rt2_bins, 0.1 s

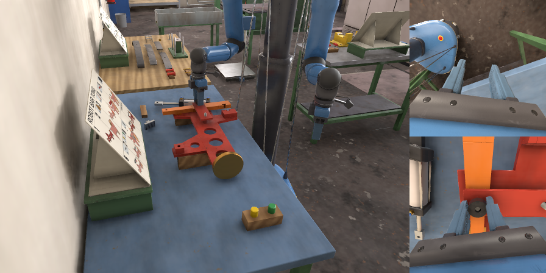R 296 -255 119, 0 0 -100, 61 79 0, 33. L 397 309 148, 0 0 -100, 99 10 0, 46. Base. Camera 1491 351 765, -76 -36 -54, -43 90 0

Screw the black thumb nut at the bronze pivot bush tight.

0 128 128 128 128 128 95 195 128 128 128 128 128 128 131 128 128 128
